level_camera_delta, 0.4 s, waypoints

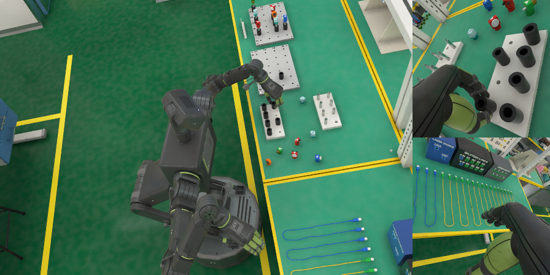R -128 1418 494, 0 100 0, 88 0 -48, 96, tips 15 -12 123, 21 106 124, 4 106 125, -13 107 122, -28 104 102. L 17 1705 1269, 0 100 0, -77 0 64, 16, tips 15 -31 124, 24 -63 125, 6 -62 125, -9 -40 60, -21 -40 54. Camera 1750, -16 83 54, 98 19 0

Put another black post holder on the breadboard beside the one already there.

R500500500 L500482502500500500485t502480493i498511496m500510496r499499497l500499497
